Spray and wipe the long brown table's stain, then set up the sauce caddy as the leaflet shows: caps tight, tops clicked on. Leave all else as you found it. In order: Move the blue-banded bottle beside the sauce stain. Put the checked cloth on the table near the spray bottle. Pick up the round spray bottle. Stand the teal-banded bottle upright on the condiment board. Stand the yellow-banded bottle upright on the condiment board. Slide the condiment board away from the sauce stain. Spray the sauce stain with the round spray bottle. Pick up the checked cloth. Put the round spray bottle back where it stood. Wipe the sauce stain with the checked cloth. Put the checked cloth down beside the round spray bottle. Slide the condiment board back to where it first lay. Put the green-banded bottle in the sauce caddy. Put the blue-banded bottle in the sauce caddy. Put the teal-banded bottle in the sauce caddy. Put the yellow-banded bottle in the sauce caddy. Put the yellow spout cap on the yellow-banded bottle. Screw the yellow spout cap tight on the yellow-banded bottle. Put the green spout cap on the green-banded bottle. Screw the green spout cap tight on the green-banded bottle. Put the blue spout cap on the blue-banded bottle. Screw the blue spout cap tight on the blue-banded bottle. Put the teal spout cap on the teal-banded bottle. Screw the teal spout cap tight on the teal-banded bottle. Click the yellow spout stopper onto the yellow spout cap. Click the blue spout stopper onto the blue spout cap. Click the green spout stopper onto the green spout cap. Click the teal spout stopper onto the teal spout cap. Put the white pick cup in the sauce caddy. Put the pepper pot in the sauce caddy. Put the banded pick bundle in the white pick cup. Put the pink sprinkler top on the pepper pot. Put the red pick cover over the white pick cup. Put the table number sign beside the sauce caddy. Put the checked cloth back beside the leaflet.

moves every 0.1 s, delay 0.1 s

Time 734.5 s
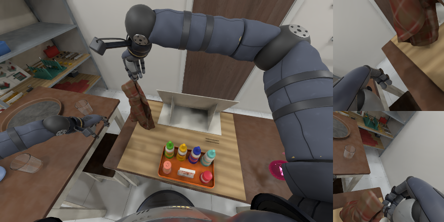C550 R469570352500600501445500584000t515547621i521558626m504553623r488552622l472554610e563531324 L415638335500600500470500405059t515490625i524416625m507416626r490460566l478461560e363562250

hold
hold
hold
hold
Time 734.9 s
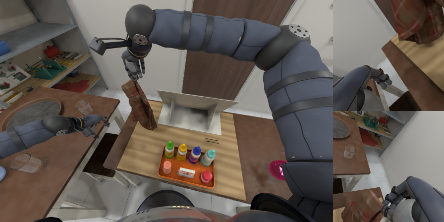C550 R469570352500600501445500584000t515547621i521558626m504553623r488552622l472554610e563531324 L415638335500600500470500405059t515490625i524416625m507416626r490460566l478461560e363562250

hold
hold
hold
hold
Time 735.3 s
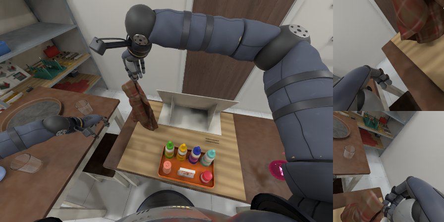C550 R469570352500600501445500584000t515547621i521558626m504553623r488552622l472554610e563531324 L415638335500600500470500405059t515490625i524416625m507416626r490460566l478461560e363562250

hold
hold
hold
hold
